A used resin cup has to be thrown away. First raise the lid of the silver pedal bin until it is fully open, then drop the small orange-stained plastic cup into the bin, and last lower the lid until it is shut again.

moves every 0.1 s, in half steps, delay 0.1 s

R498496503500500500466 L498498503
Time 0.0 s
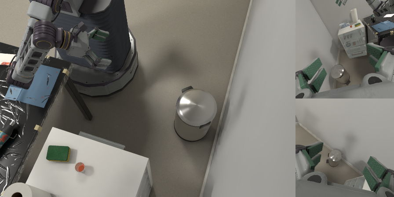C566 R451741409582557508512496401112e347791411 L488766540487540409402508517112e471824646

R504506505496498500500
R513522510491498499500
R527544516487496499500
R539562521479492499500
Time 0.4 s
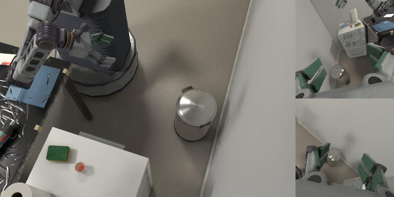C566 R453743410582557507513493401087e347792412 L488766540487540409402508517112e471824646

R545574522475492499500
R549580527473492498500
R551584528472490497500
R549584527471490499500e483514513
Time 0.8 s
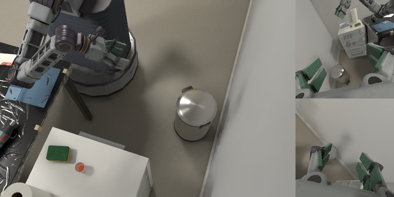C566 R463759414582557502519476405078e345799415 L488766540487540409402508517112e471824646

R552584526471490499500e483504509
R552584526472490497500e487498506
R551584528472490497500
R551586531471490499500
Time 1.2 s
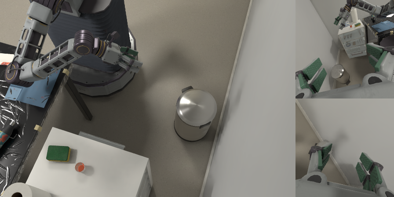C566 R476781420583556495526454415078e342800417 L488766540487540409402508517112e471824646

R550582533471490499500
R549580534472490497500
R538564530478494498500
R524538519488502500500e521460477
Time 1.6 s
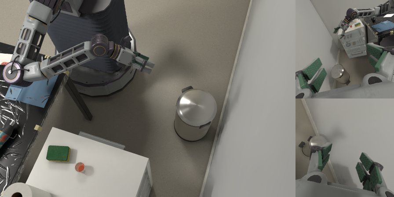C566 R487799426584553489531437429078e343796415 L488766540487540409402508517112e471824646

R513520513495506501500
R510514511498506503500
R510514511498506503500
R511516509496506502500
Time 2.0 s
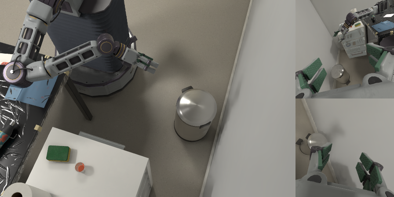C566 R491805429582554484529435430078e347788411 L488766540487540409402508517112e471824646

R513516513496504502500
R510514511497506501500
R504510505497506501500
R501508503499504502500e513488494
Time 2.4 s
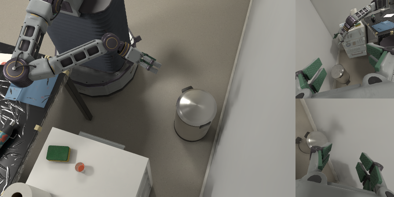C566 R494809431581555479527433430078e353777406 L488766540487540409402508517112e471824646

R501506503499504502500e515506498
R503504507499504502500e515518498
R504504509499504502500e519526500
R503506507e514538504
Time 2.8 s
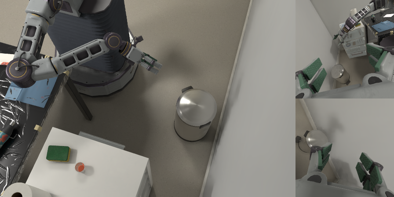C566 R494811431580556476526433430078e356776405 L488766540487540409402508517112e471824646

R503506507499502502500e516538505
R502506508499504502500
R505502508499504502500
R503506507499504502500
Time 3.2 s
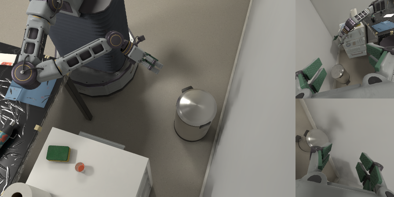C566 R496812433578557474525433430078e359782406 L488766540487540409402508517112e471824646

R504506505499504502500
R503504507499504502500e519524504
R503504507499504502500e519522504
R504504505500504500500e516522505
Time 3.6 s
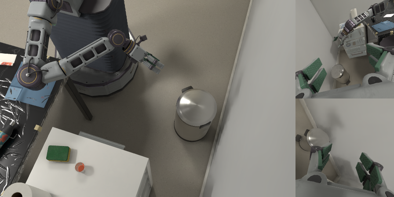C566 R497814433576558471524433429078e362788407 L488766540487540409402508517112e471824646

R503506507500504500500e517522506
R503506507499504502500e519520504
R510514511498508503500e534534509
R520530521496516507500e564556517
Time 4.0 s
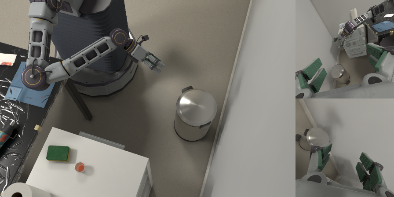C566 R498817434575558468522433429078e365792408 L488766540487540409402508517112e471824646

R528542531495522509500e589560523
R526540530496522507500e583538517
R521528524497516505500e568506508
R513520517497512505500e557482499
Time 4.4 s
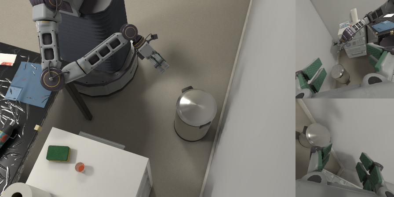C566 R504825440566561456515432428078e380802411 L488766540487540409402508517112e471824646

R511520516497512505500e555476498
R511522516498512503500e553482501
R515522518498512503500e556488508
R524538526498518508500e581494521
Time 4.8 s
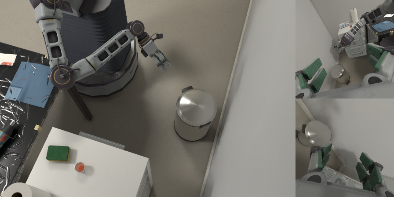C566 R507831443560562449510431428078e392798411 L488766540487540409402508517112e471824646

R533552534496526511500e606500538
R537562539495530513500e618500552
R536564540493532512500e617494561
R540570543490518513500e606484561
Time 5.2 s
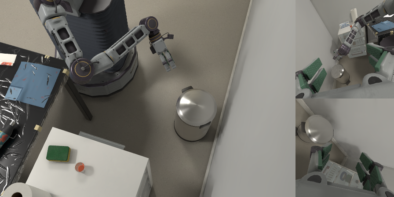C566 R515843450543564436502429430078e412797418 L488766540487540409402508517112e471824646

R542574544490498513500e588476555
R543580542490486513500e578472553
R544582540491482515500e573474560
R545584538491480515500e572480571
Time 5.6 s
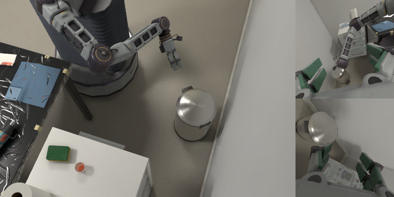C566 R524861459537562431509423436078e433793431 L488766540487540409402508517112e471824646

R543584537492480514500e565494579
R538580534492482514500e546516574
R533572531493484512500e529534569
R524556526495488509500
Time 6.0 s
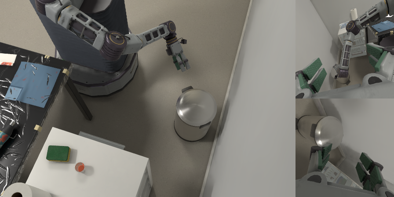C566 R534878466539560430525420445078e446791447 L488766541487540409402508517112e471824646

R516538519497490505500
R505522510
hold
hold
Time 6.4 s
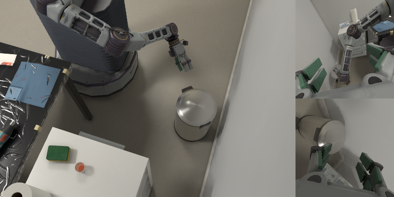C566 R538886469541559430530419449078e449796456 L488766541487540409402508517112e471824646

hold
hold
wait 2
R496496500
hold
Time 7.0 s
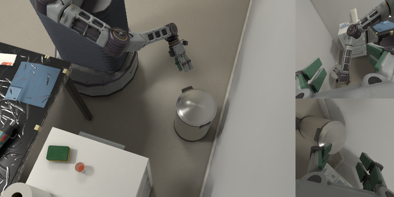C566 R538886469541560431530420449078e449796455 L488766541487540409402508517112e471824646

hold
hold
R498498499 L498498499
R498506499e501510503 L498506499e502510497
R498520499e501524503 L498520499e502524497
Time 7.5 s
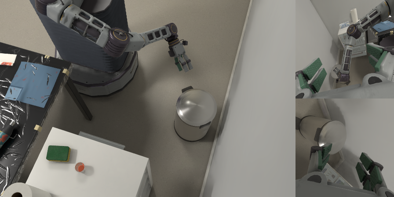C566 R537886469541560431530420449078e449796455 L488766540487540409402508517112e471824646

R498534499e501538503 L498534499e501538498
R498542499e500546504 L498542499e497544501
R497548501e500550507 L497548498e493546503
R499544502e501546505 L496544500e496544502
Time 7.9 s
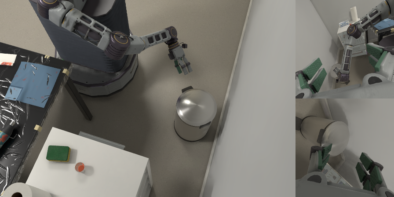C566 R537893469541560431530420449078e449803455 L488774540487540409402508517112e471831646

R500540500e501544503 L497542501e500544500
R498538499e499546502 L498540499e501544498
R498540499e499546502 L498540499e501542498
R498538499e501542503 L497538498e501542498
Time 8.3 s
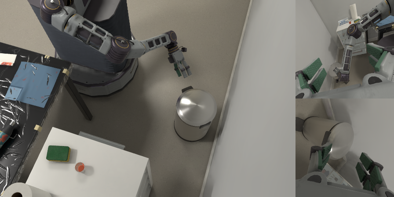C566 R537903469541560431531420449078e449813456 L488784540487540409402508517112e470841646

R498538499e501542503 L497538498e501542498
R499536502e501542503 L498536499e501540498
R500534500e501540503 L497534501e503538499
R498534499e500540500 L497536501e503540499
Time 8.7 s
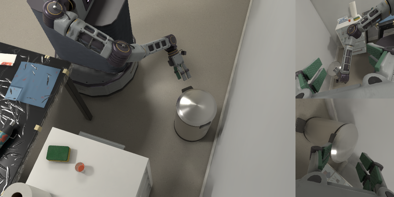C566 R537913469541560431530420449078e449822456 L488794540487540409402508517112e470850646

R498538499e500544500 L498540499e501542498
R498540499e499544502 L498538499e501542498
R498532499e500540500 L497530498e505536496
R497518501e500530496 L497520498e510528495
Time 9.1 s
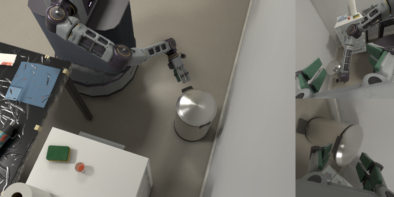C566 R537922469541560431531420449078e449831456 L488803541487540409402508517112e470859646

R500506500 Le509516496
hold
R499496497500500500500
hold
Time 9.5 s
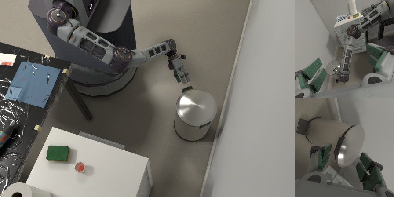C566 R537924469541560431530420449078e449835455 L488804540487540409402508517112e472863646

hold
R506510490
R513522478
R517532468500502500500
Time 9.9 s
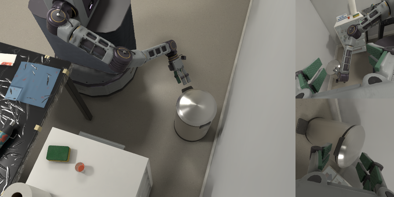C566 R538926467541560431531420449078e449835455 L488804540487540409402508517112e472862646

R518534466
R517528471e504512524
R513520475503500499500e509500520 L497498501
R512512479
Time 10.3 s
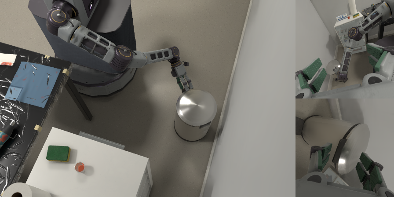C566 R542932461540560430530420448078e449839459 L488805540487540409402508517112e472863646

R510512480
R509514482
R508510484
R503504490
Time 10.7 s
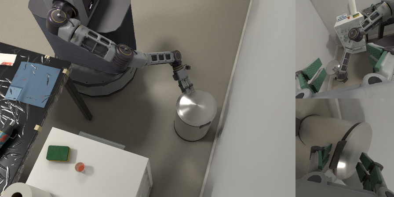C566 R545936456540561431530420447078e450840462 L488805540487540409402508517112e471863646

hold
hold
hold
R500484500
R500472500498500499500
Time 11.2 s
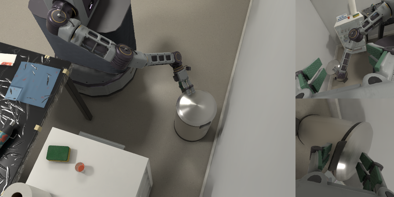C566 R545937455540561431530420448078e449840462 L488805540487540409402508517112e471863646

R499462497
R499456497501502498495
R501442494502500497500
R504428489500498496486
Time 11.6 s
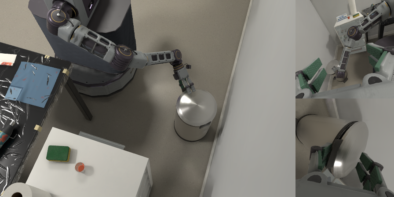C566 R545930456540560431529420448076e450836458 L488805540487540409402508517112e471863646

R509420477501498494500
R515414467502498492490
R519414460504498493500
R521416454505498491500
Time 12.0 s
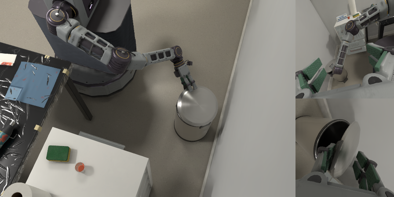C566 R547914452544560433527420447058e448826448 L488805540487540409402508517112e471863646

R521420450507498492500
R520424447507498492500
R523428442508500491500
R525434436511500490500
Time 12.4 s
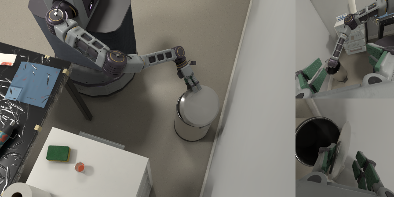C566 R551899444548560436524421444057e444816438 L488805540487540409402508517112e471863646

R528442430511502490500e482472475
R528448426512502488500
R531458425512504488500
R531464421514506488500
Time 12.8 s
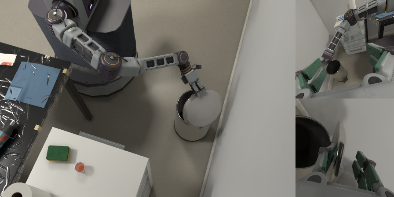C566 R557885428553561441517425437057e439810431 L488805540487540409402508517112e471863646

R531470421517506487500
R529474420515508486500
R525478427514510488500
R522482436513510489500
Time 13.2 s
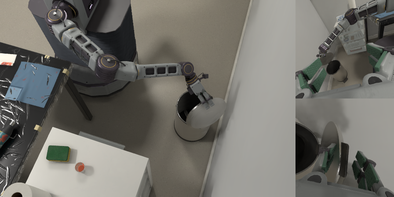C566 R564879411555563446507432427057e438810429 L488805540487540409402508517112e471863646

R517486448511508490500
R512490461507506492500
R508494472505506496500
R505496480505506496500
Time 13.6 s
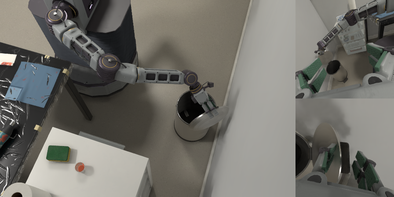C566 R568877399556564448498438422057e439812431 L488805540487540409402508517112e471862646

R502496489
hold
hold
hold
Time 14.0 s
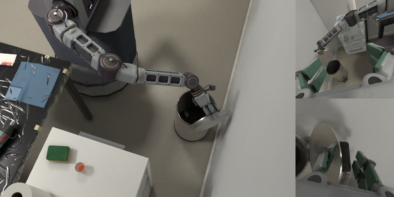C566 R569876396556564448495440420057e440813432 L488805540487540409402508517112e471862646

hold
R498496503
R500494504
hold
hold
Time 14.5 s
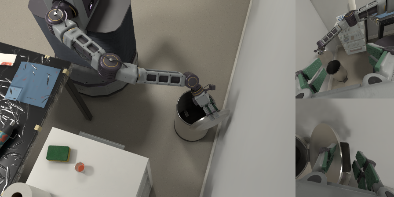C566 R570876396556564448495439421057e440813432 L488805540487540409402508517112e471863646

hold
R486484512500500500506
R471468525
R458452535
R449446539500500500518
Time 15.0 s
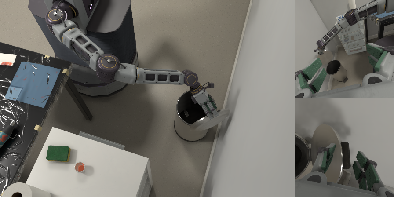C566 R567873399556564448495439421062e437810429 L488805540487540409402508517112e471863646

R441442532501504498500
R431440517500508496500e450466459
R422444493502518492500
R413448471503526488500
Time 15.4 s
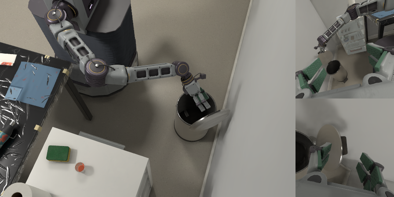C566 R555862405556563446492440421080e426803419 L488805540487540409402508517112e471863646

R412454456503530488500
R411454447501532487500
R411454447502532485500
R411456447504530486500
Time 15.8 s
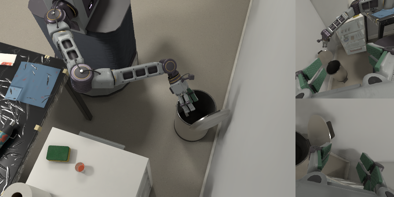C566 R536852397550559436470443424080e411800410 L488805540487540409402508517112e471862646

R411454447504532486500
R413456448501532487500e442490484
R413458448501530487500
R409458446501530487500
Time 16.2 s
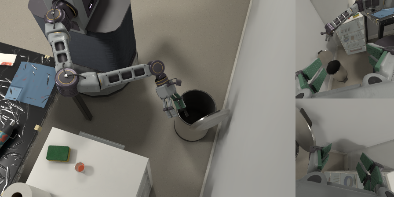C566 R517843386541555428448449432080e396799405 L488805540487540409402508517112e471863646

R409458446502532485500
R408462447502532485500
R407462449502532485500
R405464448504532486500
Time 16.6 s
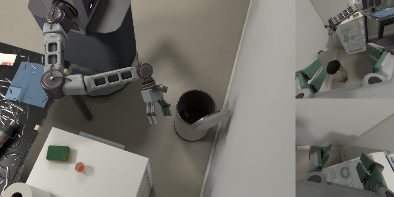C566 R498835375531552421429457444080e381799403 L488805540487540409402508517112e472863646

R406466446503532488500
R405466445501532487500
R405468448502530485500
R406468451502530485500
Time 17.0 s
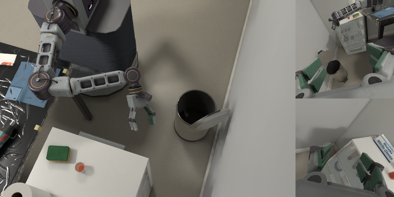C566 R478828364518552416414467461080e367801403 L488805540487540409402508517112e472863646

R406470451501532487500
R407472449501532487500
R407474449501530487500
R404474450502530485500
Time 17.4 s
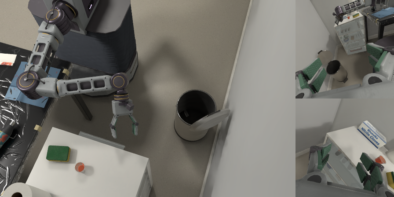C566 R460823354506552415405476479080e355802405 L488805540487540409402508517112e472863646

R403476451502530485500
R406476451502530485500
R406476451503530488500
R407476453503530488500e472514511 Le499500497
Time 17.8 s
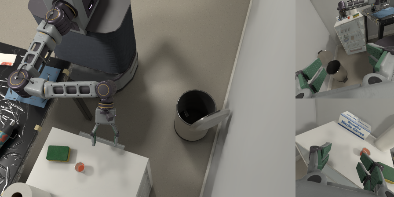C566 R437818341492554416401489503080e344804408 L488805540487540409402508517112e472863646

R414478458501528487500
R428480464500522488500
R448486474501516494500
R469488486500510496500
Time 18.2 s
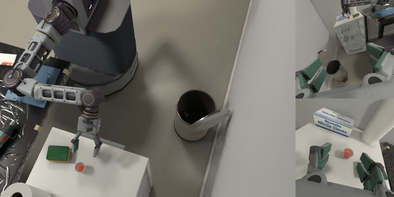C566 R419815332481557420402498522080e338806411 L488805540487540409402508517112e471863645

R485492493499506497500
hold
hold
hold
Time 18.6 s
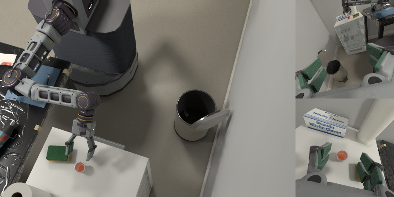C566 R414814329478557421404501527080e337807411 L488805540487540409402508517112e471863645

R497508493
R493520480
R491532469
R492536467500498500492
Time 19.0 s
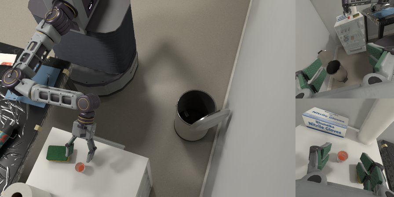C566 R414815328478557421404500527080e337807411 L488805540487540409402508517112e471863645

R492532470
R492524474
R493518480
R492516481
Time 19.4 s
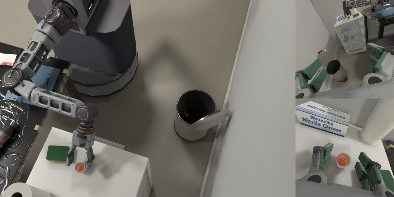C566 R412824320478557421404500527072e337806411 L488805540487540409402508517112e471863645

R494514483
R495512485
R495506492
hold
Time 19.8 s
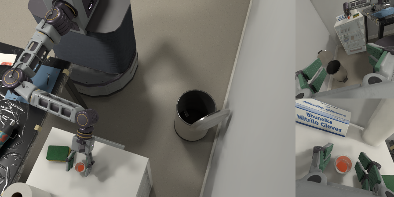C566 R411828315478557421404500527072e337806411 L488805540487540409402508517112e471863645

hold
R501494503500500500466
hold
R499496502
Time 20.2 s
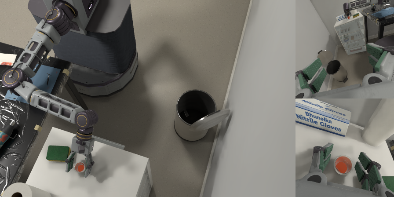C566 R411828315478557421404500526069e337806411 L488805540487540409402508517112e471863645

hold
hold
hold
hold
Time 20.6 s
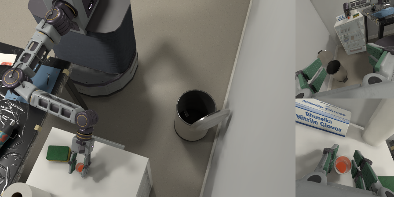C566 R411828315478557421404500526044e337806411 L488805540487540409402508517112e471863645

R499496502500500500493
R499496502500500500504
hold
hold
